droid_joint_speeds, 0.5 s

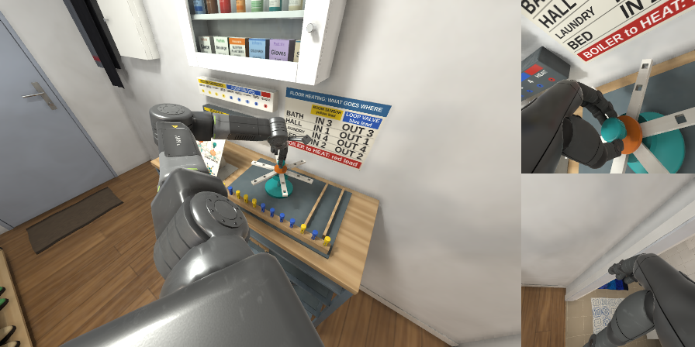R joints 126 23 -75 55 -99 101 -149, 540 -175 609, -1 0 -100, 100 0 -1, 96, tips 15 -12 123, 21 106 124, 4 106 125, -13 107 122, -28 104 102. L joints 48 97 -60 104 56 -62 71, 373 599 176, -1 0 -100, -64 -77 1, 26, tips 16 -26 124, 24 -67 126, 6 -67 125, -10 -40 59, -21 -40 53. Torso joints 396. Base. Head 65 40. Camera 27 79 637, 32 69 -65, 90 -43 0

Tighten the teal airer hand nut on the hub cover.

[0.00, 0.01, 0.00, 0.00, 0.00, 0.00, 0.00, 0.00, 0.000, 0.000, 0.000, 0.000, 0.000, 0.000, 0.000, 0.000, 0.000, 0.000, 0.000, 0.000, 0.000, 0.000, 0.000, 0.00, 0.10, -0.10, -0.34, 1.37, 0.61, -2.29, 0.88, 0.000, 0.000, 0.000, 0.000, 0.000, 0.000, 0.000, 0.002, -0.002, -0.002, -0.003, -0.003, -0.001, -0.002, -0.003, 0.000, 0.000, 0.000, 0.000, 0.00, 0.00]
